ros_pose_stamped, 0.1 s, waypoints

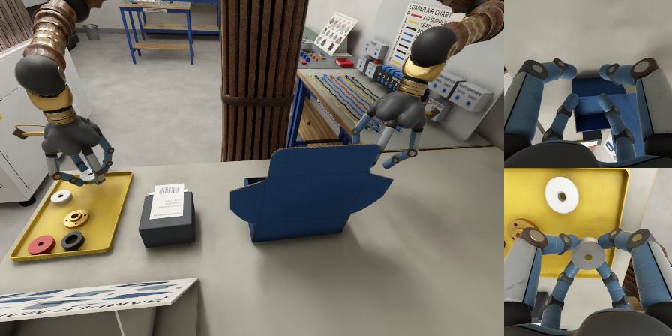R 512 -564 59, 0 0 -100, -76 65 0, 46, tips 0 -33 178, 34 0 178, 0 33 178, -32 -1 178. L 581 236 156, 14 -17 -98, 65 76 -4, 55, tips 0 37 179, 37 0 179, 0 -37 179, -37 0 179. Base. Camera 1075 -183 549, -76 12 -64, 10 99 6
right_pose: {position: {x: 0.5117, y: -0.5638, z: 0.0594}, orientation: {x: -0.417, y: 0.909, z: 0.001, w: 0.001}}
right_gripper: {position: 0.0462}
right_thumb: {thumb_x: 0.0000, thumb_y: -0.0333, thumb_z: 0.1779}
right_index: {index_x: 0.0339, index_y: 0.0004, index_z: 0.1782}
right_middle: {middle_x: -0.0001, middle_y: 0.0325, middle_z: 0.1780}
right_ring: {ring_x: -0.0319, ring_y: -0.0008, ring_z: 0.1780}
left_pose: {position: {x: 0.5812, y: 0.2356, z: 0.1565}, orientation: {x: 0.345, y: 0.932, z: -0.056, w: 0.095}}
left_gripper: {position: 0.0547}
left_thumb: {thumb_x: 0.0000, thumb_y: 0.0375, thumb_z: 0.1790}
left_index: {index_x: 0.0369, index_y: -0.0001, index_z: 0.1790}
left_middle: {middle_x: -0.0002, middle_y: -0.0369, middle_z: 0.1790}
left_ring: {ring_x: -0.0370, ring_y: 0.0003, ring_z: 0.1788}
base: {forward: 0.0000, left: 0.0000, turn_left: 0.000}

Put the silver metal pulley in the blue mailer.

right_pose: {position: {x: 0.5136, y: -0.5528, z: 0.0942}, orientation: {x: -0.415, y: 0.910, z: 0.003, w: 0.000}}
right_gripper: {position: 0.0318}
right_thumb: {thumb_x: 0.0000, thumb_y: -0.0176, thumb_z: 0.1705}
right_index: {index_x: 0.0103, index_y: -0.0007, index_z: 0.1672}
right_middle: {middle_x: 0.0007, middle_y: 0.0116, middle_z: 0.1680}
right_ring: {ring_x: -0.0114, ring_y: 0.0000, ring_z: 0.1678}
left_pose: {position: {x: 0.5806, y: 0.2366, z: 0.1566}, orientation: {x: 0.339, y: 0.934, z: -0.060, w: 0.098}}
left_index: {index_x: 0.0370, index_y: -0.0002, index_z: 0.1789}
left_middle: {middle_x: -0.0002, middle_y: -0.0370, middle_z: 0.1790}
left_ring: {ring_x: -0.0371, ring_y: 0.0003, ring_z: 0.1788}
